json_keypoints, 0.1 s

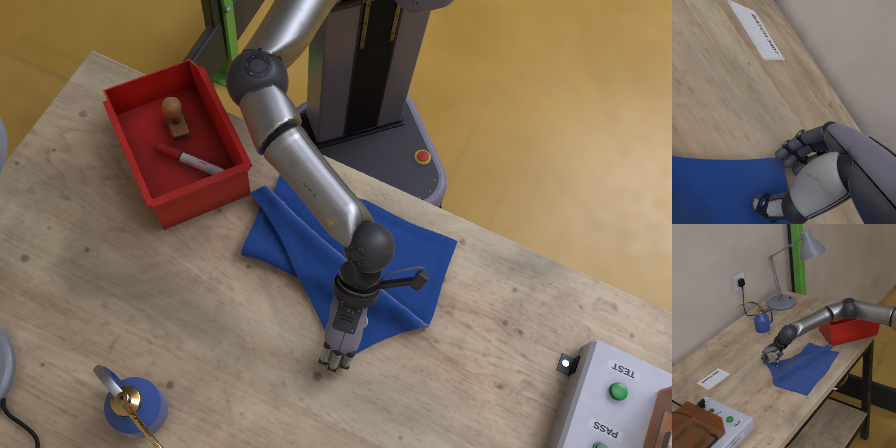R 632 -342 14, 0 0 -100, 79 -61 0, 40, tips 13 12 105, 17 65 105, 3 66 106, -10 66 102. Camera 824 -495 1054, -34 18 -92, 33 94 6
{"arm": {"points": [632.0, -342.6, 133.9, 607.7, -323.9, 14.0, 655.5, -360.8, 13.8], "thumb": [12.5, 12.4, 104.5], "index": [17.4, 65.3, 105.3], "middle": [3.4, 65.5, 105.6], "ring": [-10.3, 66.0, 102.2]}}

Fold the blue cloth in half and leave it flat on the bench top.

{"arm": {"points": [631.5, -342.6, 130.8, 607.5, -324.2, 10.9, 654.5, -360.6, 10.7], "thumb": [12.5, 13.4, 104.5], "index": [17.4, 65.2, 105.3], "middle": [3.3, 65.7, 105.6], "ring": [-10.6, 65.6, 102.1]}}
